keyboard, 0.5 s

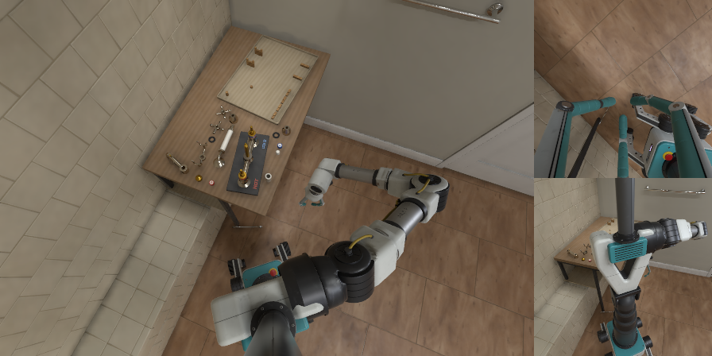R 204 1205 336, 0 100 0, -1 0 -100, 30, tips 0 -21 200, 19 11 200, -18 11 199. Base. Camera 1798, 0 93 36, 100 0 0

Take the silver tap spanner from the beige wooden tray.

> f57 s1
